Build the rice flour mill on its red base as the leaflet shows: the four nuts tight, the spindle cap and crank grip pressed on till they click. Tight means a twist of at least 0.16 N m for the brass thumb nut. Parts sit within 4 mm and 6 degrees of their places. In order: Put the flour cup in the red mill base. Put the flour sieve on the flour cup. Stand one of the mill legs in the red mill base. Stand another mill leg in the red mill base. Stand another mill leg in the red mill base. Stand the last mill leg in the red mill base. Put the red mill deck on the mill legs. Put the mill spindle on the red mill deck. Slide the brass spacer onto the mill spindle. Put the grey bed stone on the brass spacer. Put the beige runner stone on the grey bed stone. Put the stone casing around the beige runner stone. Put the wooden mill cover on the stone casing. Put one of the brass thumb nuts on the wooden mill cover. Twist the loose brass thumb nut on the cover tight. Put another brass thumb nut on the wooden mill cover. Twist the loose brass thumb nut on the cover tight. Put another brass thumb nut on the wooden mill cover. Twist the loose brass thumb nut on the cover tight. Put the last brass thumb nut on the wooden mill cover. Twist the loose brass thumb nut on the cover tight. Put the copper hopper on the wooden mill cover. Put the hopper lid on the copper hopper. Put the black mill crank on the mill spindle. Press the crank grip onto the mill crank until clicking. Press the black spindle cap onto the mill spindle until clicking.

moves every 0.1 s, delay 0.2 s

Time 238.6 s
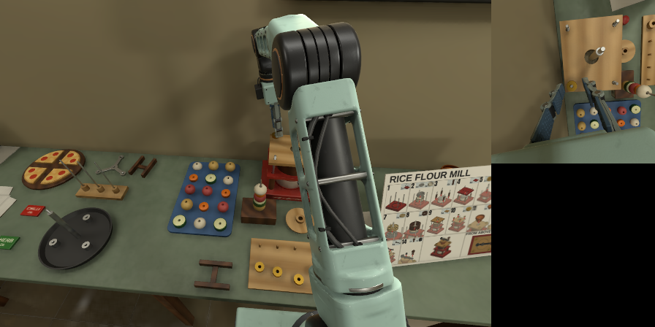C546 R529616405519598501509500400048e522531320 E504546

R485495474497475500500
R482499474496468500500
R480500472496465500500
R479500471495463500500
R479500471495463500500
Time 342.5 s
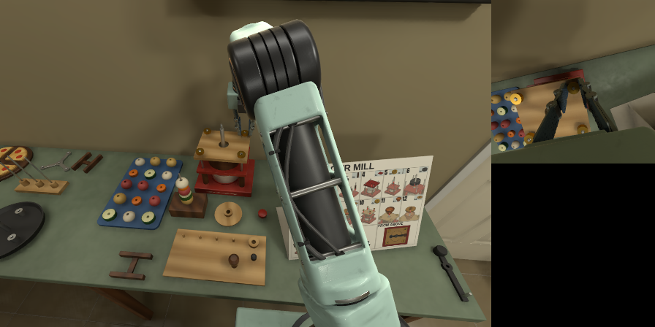C546 R501623411503598519599500487027e510530315 E504546

R500499500501551501504
R500499500501552501500
R499499500501552501500
R499499500502551500500
R499499500502548500500
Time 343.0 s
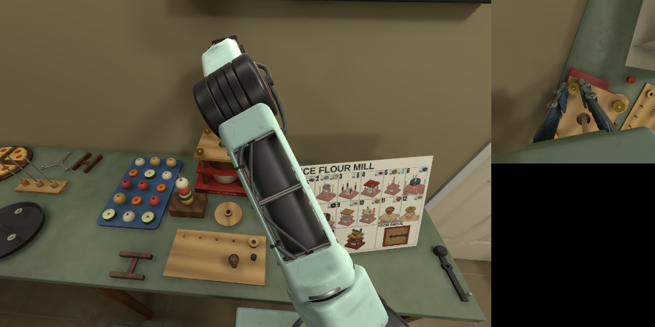C546 R502623411517598507543499410025e499541318 E504546

R499499500502531500500
hold
hold
hold
R499499501500479501514
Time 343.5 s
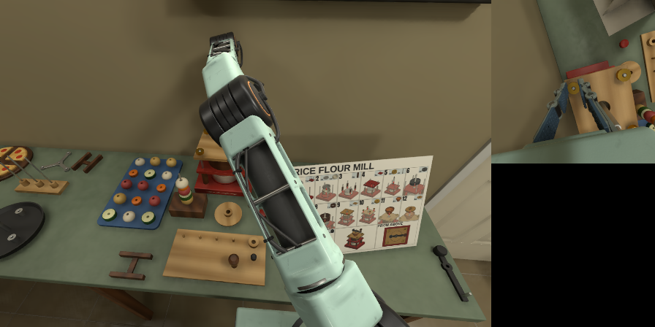C546 R502623411519598498489500401025e498551326 E504546

R499499501500459500510
R500500500500452500500
R500501500500451500500e503474482
R501500500500452500500
R500500500500452499500
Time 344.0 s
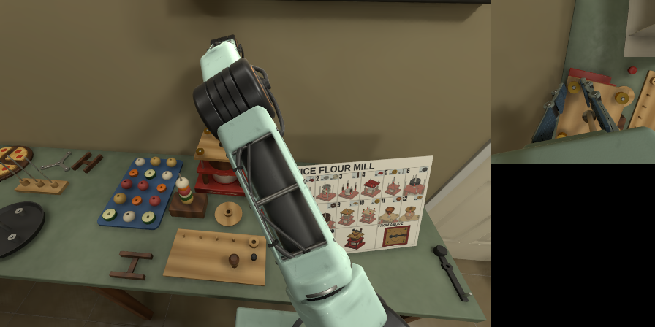C546 R502623411516598509546500411035e498543320 E504546

R500500500500452499500
R500500500499452500500
R500500500499452500500
R500500500500452500500
R499500499500452500500
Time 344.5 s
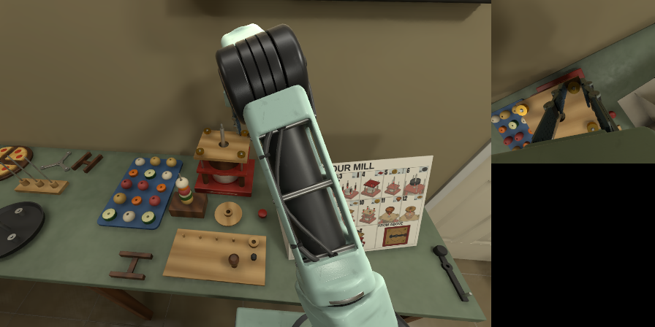C546 R501623411503598519598500482035e507531314 E504546

R500500499499452500500
R500501500499451500500
R500501500500452500500
R499501500500452500500e516511513
R499500499500455500485
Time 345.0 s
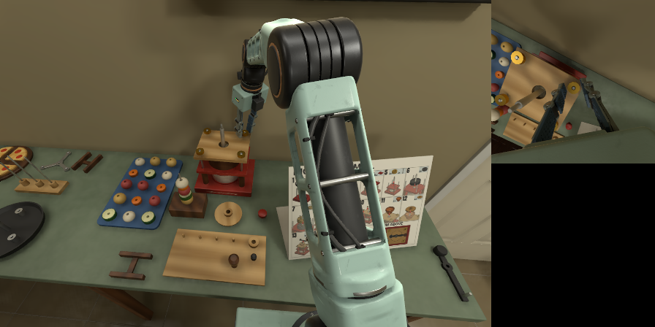C546 R501623411487598514573500568035e521529318 E504546

R499501500499470500500
R501500500500489500500
R500500500500516500500
R500500500500538500500
R500500500500548500500
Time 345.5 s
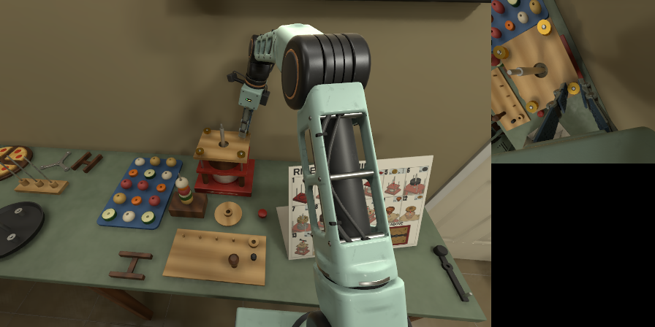C546 R501623411482598507531499595027e527533323 E504546

R501500500500550500493
R501499500500549500500
R501499500500548500500
R500499500500550500500
R500499500501550500500
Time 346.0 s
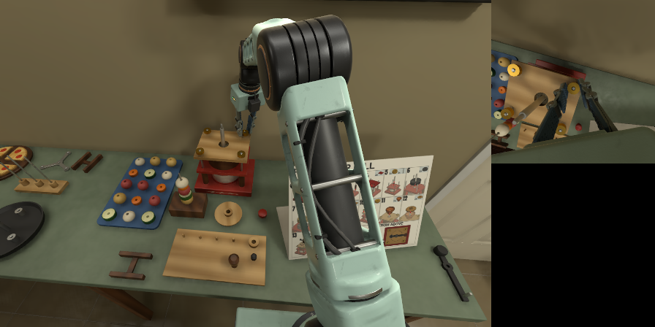C546 R501623411493598518594500535027e518528316 E504546

R500499500501549501500
R500498500501549501500
R500498500501549501500
R500498500501550501500
R500498500501550500500e483525511
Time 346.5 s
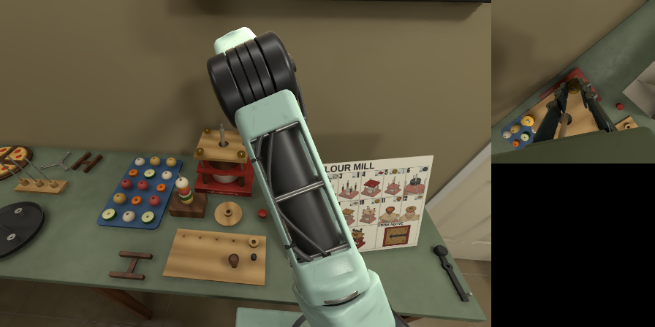C546 R502623411511598516584500445027e504533315 E504546

R500498500502549500500
R499499500502549500500
R499499500502545501500
R499499500501529500500
hold
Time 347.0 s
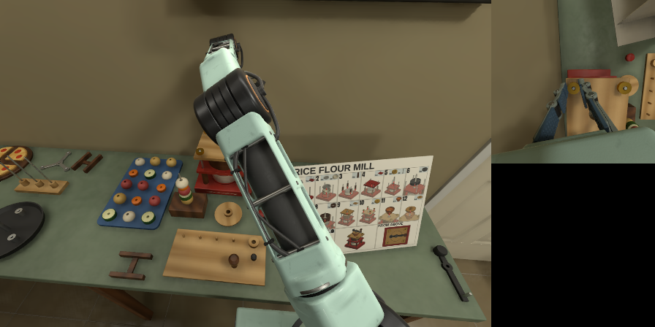C546 R502623411519598500505499400027e497547322 E504546

hold
R499499500501500501504
hold
hold
R499499501501478500515
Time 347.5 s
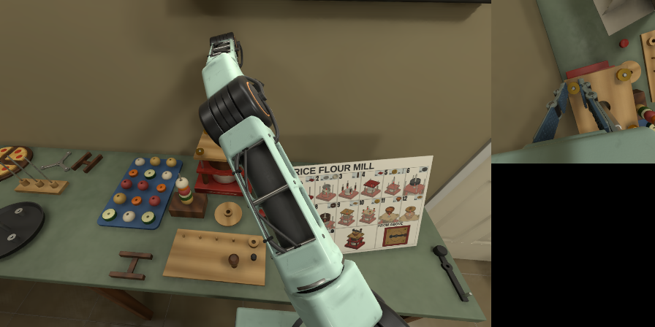C546 R502623411519598497488500401027e498551325 E504546

R499499501500457500509
R500499499500450500500
R502500500500450500500
R500500500500449499500
R500500500500451499500e514479490
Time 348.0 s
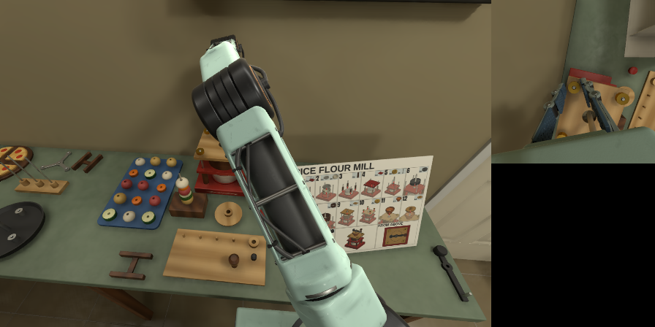C546 R502623411516598509547501412036e498542320 E504546

R500501500499451499500
R500501500499450500500
R500500500499450500500
R500500500500450500500
R499500500500451500500
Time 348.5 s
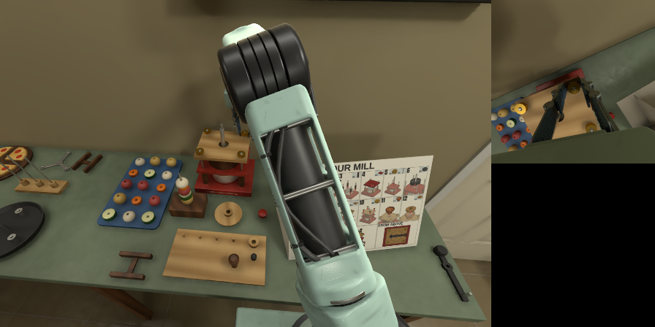C546 R501623411502598519599500487036e507531314 E504546

R500500500499450500500
R500500500499450500500e522506512
R500501500499453500485
R499501500500469500500
R500500500
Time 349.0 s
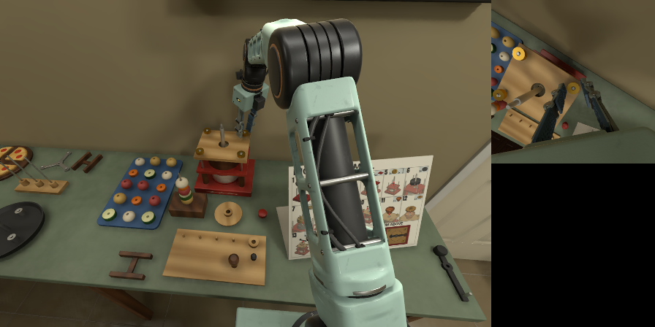C546 R501623411486598513568500573036e521529318 E504546

R500500499500516500500
R501500500500540500500
R500499501501550500500
R500499501501551500494
R501499501500551501500
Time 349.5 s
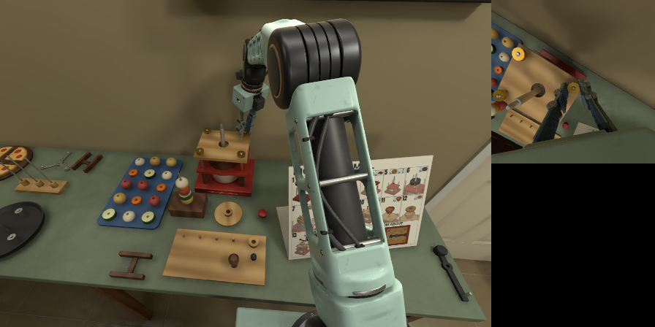C546 R501623411489598516581500558025e521529318 E504546

R501499501500551501500
R500499500501552500500
R500498500501551500500
R500498500501550501500
R500498500501551501500
